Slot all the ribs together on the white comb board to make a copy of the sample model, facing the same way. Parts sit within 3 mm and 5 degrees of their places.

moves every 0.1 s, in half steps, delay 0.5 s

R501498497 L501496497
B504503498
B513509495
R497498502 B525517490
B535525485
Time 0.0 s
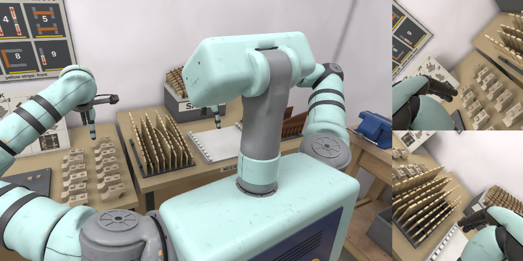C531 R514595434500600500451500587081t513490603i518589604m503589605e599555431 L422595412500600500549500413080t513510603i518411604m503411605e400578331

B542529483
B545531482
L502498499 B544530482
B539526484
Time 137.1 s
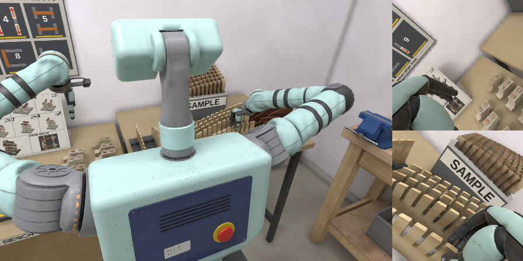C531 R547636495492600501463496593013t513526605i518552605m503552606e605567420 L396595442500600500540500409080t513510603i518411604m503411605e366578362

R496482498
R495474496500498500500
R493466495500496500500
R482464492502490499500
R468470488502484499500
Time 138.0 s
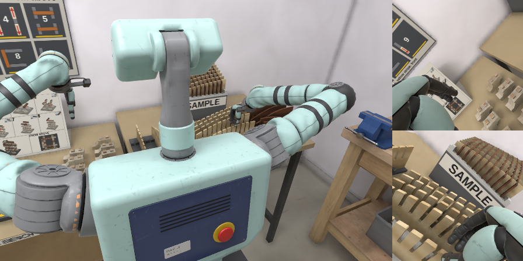C531 R546631495491600501461496592013t513526605i518552605m503552606e605566419 L396595442500600500540500409080t513510603i518411604m503411605e366578362

R426496483502468499500
R426496483503468501500
R426496483503466501500
R426496483500468500500
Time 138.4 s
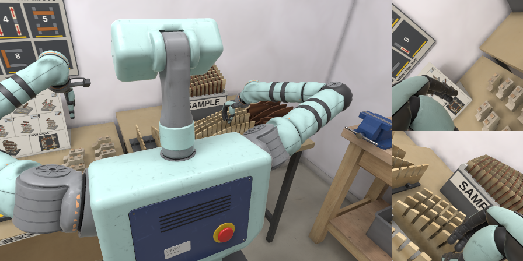C531 R536627492492600500448495585013t513526605i518552605m503552606e603567422 L396595442500600500540500409080t513510603i518411604m503411605e366578362

R427496484500468500500
R424498484503468501500e454518540
R423498482503468501500
R425498481502468499500
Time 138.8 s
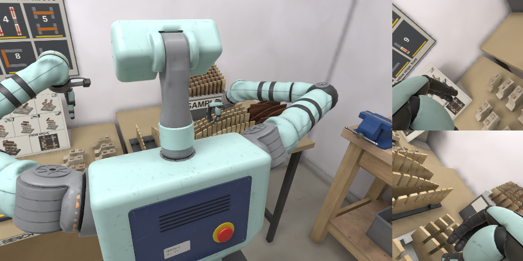C531 R520627489493600500428495569013t513526605i518552605m503552606e598570430 L396595442500600500540500409080t513510603i518411604m503411605e366578362

R426500483502468499500
R427498484503468501500
R427498484503468501500
R427496484502468499500
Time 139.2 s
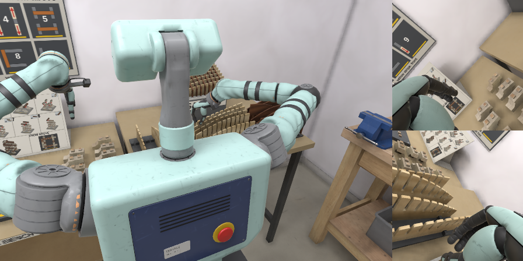C531 R503627486493600499413495549013t513526605i518552605m503552606e589575439 L396595442500600500540500409080t513510603i518411604m503411605e366578362

R427494484502468499500
R426494483503468501500
R427500484503468501500
R429508485502468499500
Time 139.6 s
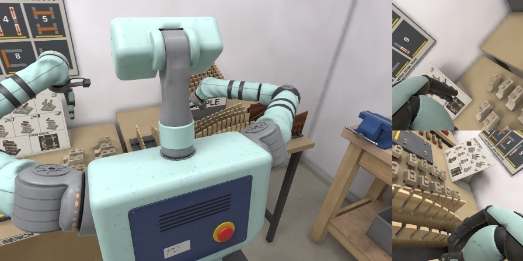C531 R486628483494600499404495526013t513526605i518552605m503552606e577580447 L396595442500600500540500409080t513510603i518411604m503411605e366577362

R435516484502470499500e424518512
R443526484503474501500
R452532488503480501500
R460530491503484501500
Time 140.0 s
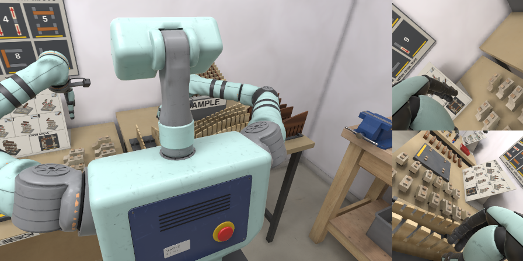C531 R470627480495600498400495501013t513526605i518552605m503552606e561584453 L396595442500600500540500409080t513510603i518411604m503411605e366577362

R469528490503486501500
R476520491501490502500
R485514495500494500500
R494508497500496500500
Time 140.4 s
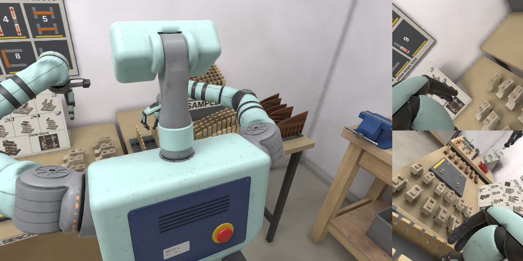C531 R455632477497600498403496478013t513526605i518552605m503552606e545589455 L396596442500600500540500409080t513510603i518411604m503411605e366578362

R498502497
R502498499
hold
hold
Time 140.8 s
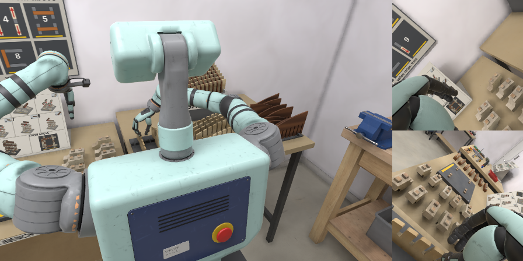C531 R447638476496600499406496467013t513526605i518552605m503552606e535593454 L396595441500600500540500409080t513510603i518411604m503411605e366578362

hold
hold
hold
R504498500
hold
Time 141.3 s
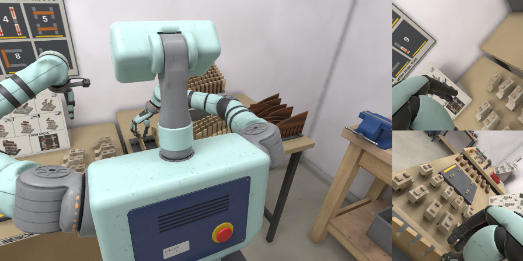C531 R446640476496600498406496465013t513526605i518552605m503552606e533594454 L396595442500600500540500409080t513510603i518411604m503411605e366578362

R503496498
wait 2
R502500496
R502504496502500499500
R502508496
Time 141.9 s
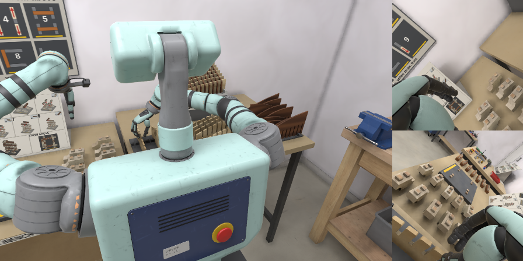C531 R446640476496600498406496465013t513526605i518552605m503552606e533595454 L396595442501600500540500409080t513510603i518411604m503411605e366578362

R501508495
R501508495501498502500
R502508496
R503508498
R503508498
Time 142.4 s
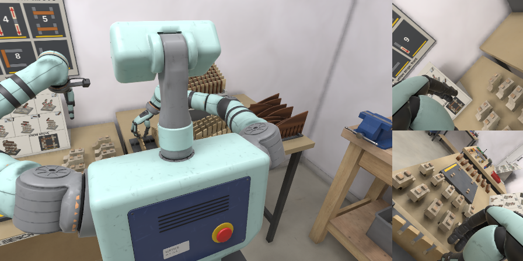C531 R446641476497600499406497465013t513526605i518552605m503552606e533595454 L396595442501600500540500409080t513510603i518411604m503411605e366578362

R502508496
R501508497
R501506497
hold
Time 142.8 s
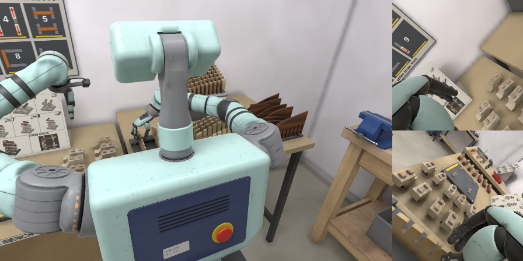C531 R446643475496600499407496464013t513526605i518552605m503552606e533596453 L396595442501600500540500409080t513510603i518411604m503411605e366578362

hold
Rt500503500i499498500m501498500
Rt500507500i500495500m501494500
Ri500495500
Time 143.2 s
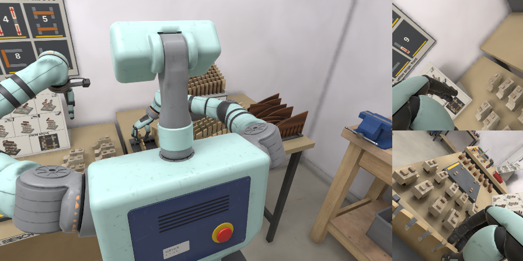C531 R446646475496600499407496464013t513526605i518552605m503552606e533598453 L396595442500600500540500409080t513510603i518411604m503411605e366578362

Rt500506500i500494500m500494500
Rt500502500i500494500m500499500
Rt500504499i500498499m500498499
Rt501509497i499497498m500497498
Rt501512496i499496497
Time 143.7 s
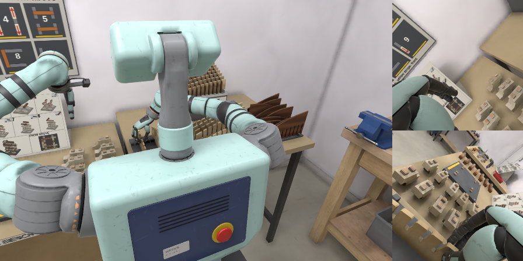C531 R446646475496600499407496464006t513530605i518549606m504549606e533598453 L396595442500600500540500409080t513510603i518411604m503411605e366578362

hold
Rt501510497i500494498m500496498
Rt501509497
hold
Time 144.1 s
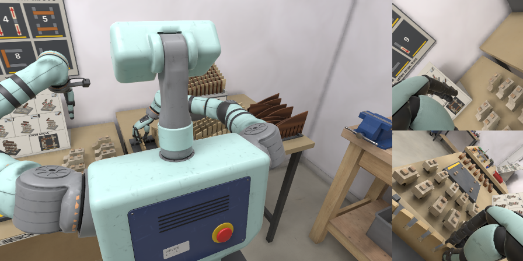C531 R446646475496600499407496464003t512531606i518546606m504547606e533598453 L396595442500600500540500409080t513510603i518411604m503411605e366578362

R503494498
R503490498
R503484498
R503478498
R503470498500502500500
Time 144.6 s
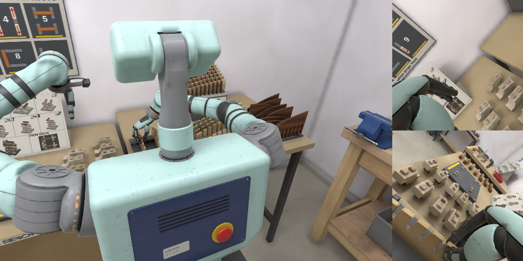C531 R446646475496600499407496464002t513533605i518547606m503547606e533598453 L396595442501600500540500409080t513510603i518411604m503411605e366578362

R503466498
R508462498500502500500
R511460496500504500500
R512464498500506500500e511474503
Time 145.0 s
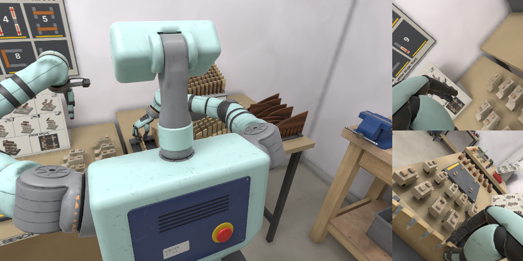C531 R446644475496600499407496464002t513533605i518547606m503547606e534597453 L396595442501600500540500409080t513510603i518411604m503411605e366578362

R512470498500504500500
R513476499500504500500
R509482499
R506488499500502500500
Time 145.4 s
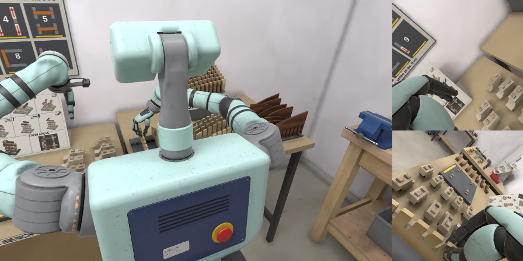C531 R447637475496600500406496466002t513533605i518547606m503547606e535594454 L396595442501600500540500409080t513510603i518411604m503411605e366578362

hold
hold
R503492498
R503486498
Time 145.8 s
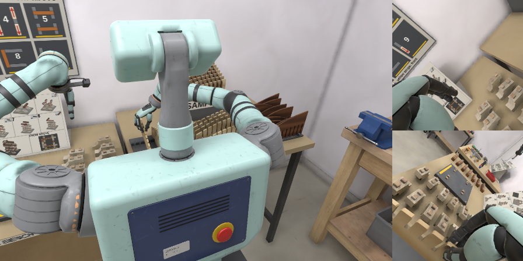C531 R450632475496600500405496470002t513533605i518547606m503547606e539589455 L396595441501600500540500409080t513510603i518411604m503411605e366578362

R506482499500502500500
R511476498500504500500
R515470498500506500500
R517466497500506500500
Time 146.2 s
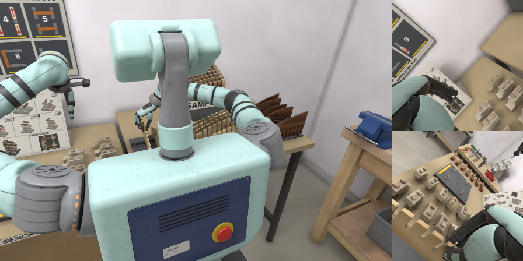C531 R450631475496600500405497470002t513533605i518547606m503547606e540588455 L396595442501600500540500409080t513510603i518411604m503411605e366578362

R521462497500508500500
R526456497500510500500
R534452499500512500500
R541450499500516500500
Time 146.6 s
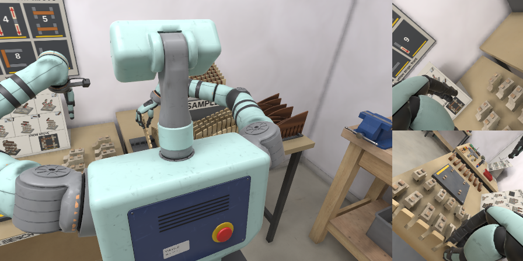C531 R451627475496600500404497472002t513533605i518547606m503547606e541587455 L396595442501600500540500409080t513510603i518411604m503411605e366578362

R552460498500522500500
R562474499500526500500
R569484500500526500500
R572490500499528498500
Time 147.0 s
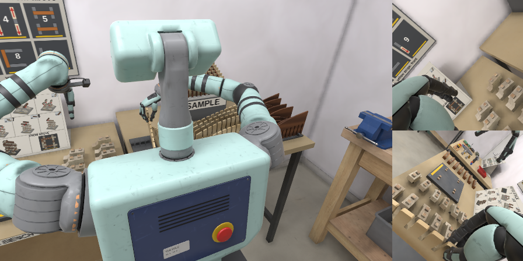C531 R456619475496600501402497479002t513533605i518547606m503547606e547582455 L396595442501600500540500409080t513510603i518411604m503411605e366578362

R572494500499530498500
R572496500500530500500e565476469
R573496502500530500500
R574494501502530499500
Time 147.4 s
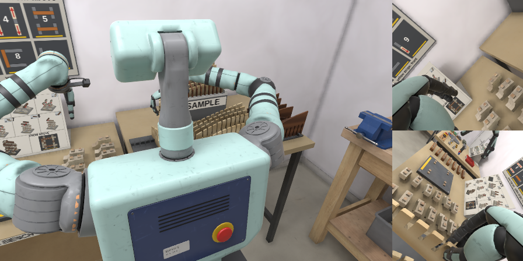C531 R468612475496600502400496497002t513533605i518547606m503547606e559576453 L396595442501600500540500409080t513510603i518411604m503411605e366578362

R573496499501530497500
R572498500499530498500
R572500500500530500500t500509497
R572500500500530500500
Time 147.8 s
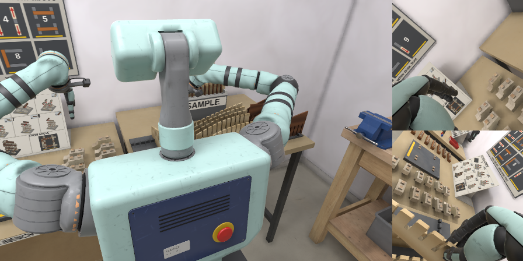C531 R484611476497600503402496520002t513533605i518547606m503547606e575571447 L396595442501600500540500409080t513510603i518411604m503411605e366578362

R571500499499528498500
R572500498502530499500
R572502498502530499500
R572502500499530498500
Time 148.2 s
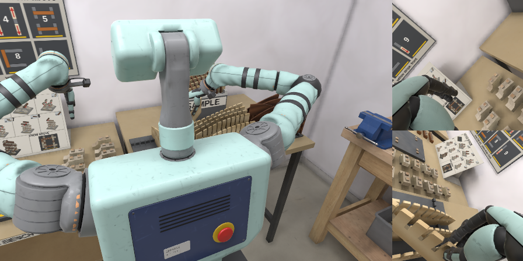C531 R501611476498600504409496542002t513533605i518547606m503547606e589567438 L396595442501600500540500409080t513510603i518411604m503411605e366578362

R570500501499530498500
R572502500502530499500
R571512499502530499500
R569522500500528500500t500509497i499493497
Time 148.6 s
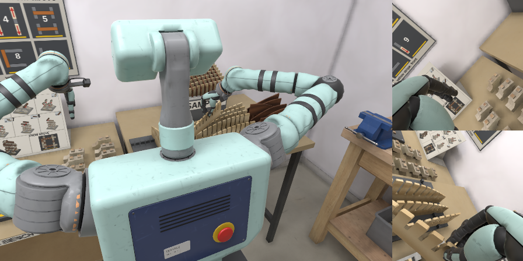C531 R517612476499600505422496562002t512533605i518547606m503547606e599563426 L396595442501600500540500409080t513510603i518411604m503411605e366578362

R560532500500524500500
R548540500502522499500
R540544498501518497500
R536542498499514498500
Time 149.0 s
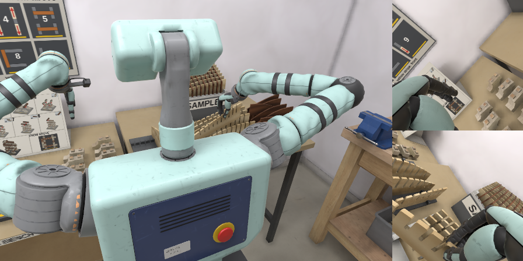C531 R533613477500600506438496578002t512533605i518547606m503547606e606560415 L396595442500600500540500409080t513510603i518411604m503411605e366578362

R530540496500512500500
R524536498500512500500
R518532499502508499500
R512528498502506499500
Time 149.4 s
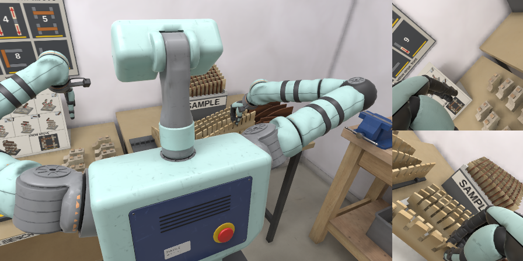C531 R546622477501600506453495588002t512532605i518546605m503547606e609558407 L396595442500600500540500409080t513510603i518411604m503411605e366578362

R510520497500504500500
R508514498500502500500
R503508498500502500500
R501504497
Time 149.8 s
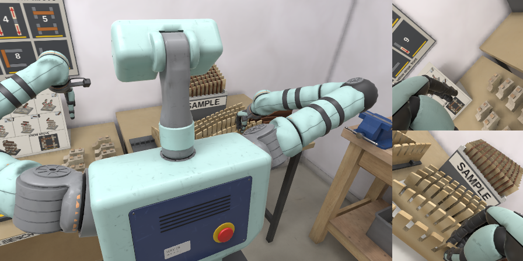C531 R552631477502600505462496592002t512532605i518546605m503547606e609558406 L396595442500600500540500409080t513510603i518411604m503411605e366578362

hold
hold
hold
hold
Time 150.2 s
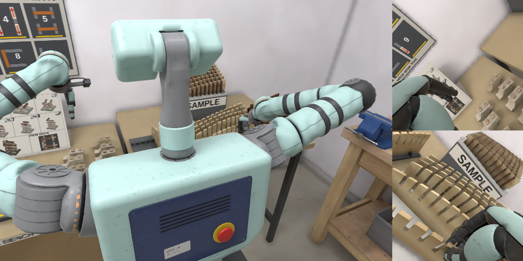C531 R554636477502600506464495593002t512532605i518546605m503547606e609559408 L396595442500600500540500409080t513510603i518411604m503411605e366578362

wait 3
R498496497
hold
R498496497
hold
hold
R499498498500502500500
hold
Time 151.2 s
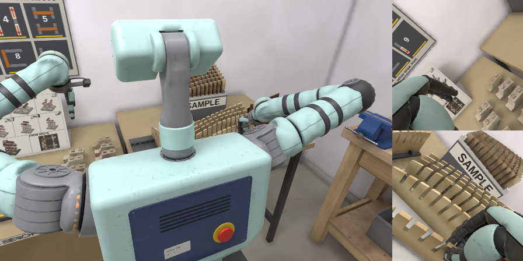C531 R554637477502600505464496593002t512532605i518546605m503547606e609559408 L396595442500600500540500409080t513510603i518411604m503411605e366578362

R499498498500504500500
R500500500
R500500500499504498500
R502498499499504498500
R499498498500504500500
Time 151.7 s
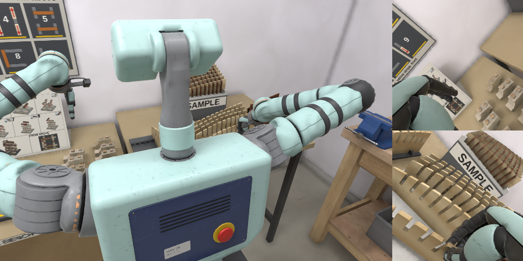C531 R554637477502600505465496594002t512532605i518546605m503547606e609559408 L396595442500600500540500409080t513510603i518411604m503411605e366578362

R500498500500504500500
R500498500
R499498498499502498500t502510497i499495498
hold
